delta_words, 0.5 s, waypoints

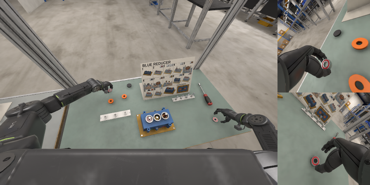R 565 638 219, 0 100 0, -21 0 98, 48, tips 12 8 104, 20 69 106, 5 70 105, -8 33 56, -18 33 50. L -245 635 452, 0 100 0, -34 0 -94, 29, tips 13 -19 104, 20 -61 105, 5 -61 105, -8 -34 48, -18 -34 44. Base. Head 0 56. Camera 1550, 0 83 56, 100 0 0

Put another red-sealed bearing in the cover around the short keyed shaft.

R right 0 close 1t500500500i500500500l500500499 L right 111 up 33 near 77 cw 8 close 15t501489498i499506499m500504499r500500500l500499499 B500500500 E499500
